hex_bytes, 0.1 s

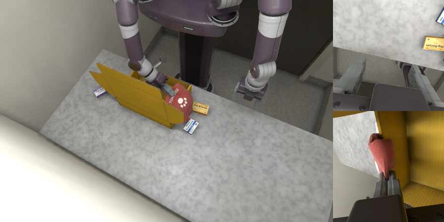R -56 900 493, 60 74 -32, -65 68 34, 5. L 258 824 407, 0 100 0, -91 0 42, 80. Base. Camera 1047, -8 91 41, 100 8 0

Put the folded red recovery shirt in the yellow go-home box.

7FE8557FA83480D7F4EFB800800800800800800261800800800
